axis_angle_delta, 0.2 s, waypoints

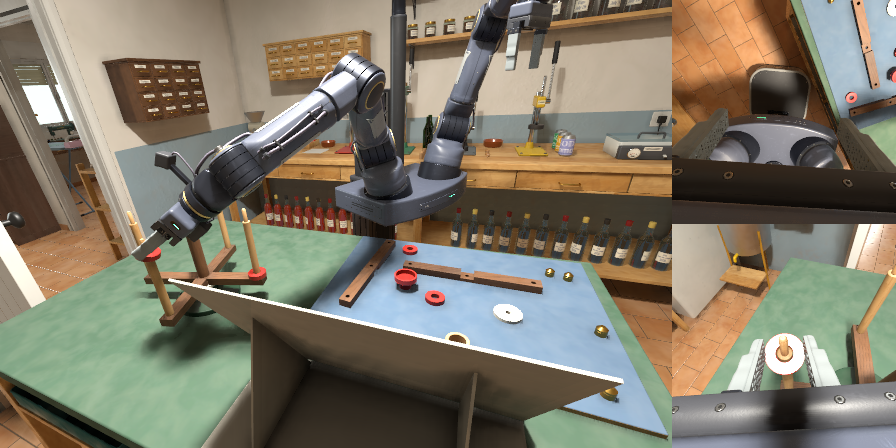R 158 -866 216, -47 -69 -55, -83 56 1, 38. L 378 -8 469, 0 0 -100, 0 -100 0, 110. Base. Camera 766 -880 459, -74 53 -42, 61 79 -7

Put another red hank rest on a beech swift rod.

right position: -0.1 0.0 -0.2; rotation: 0.79 -0.62 0.01 4.4; gripper: 2.8
left position: 0.0 0.0 0.0; rotation: -0.74 -0.67 -0.08 0.1
base: 0.0 0.0 0.0
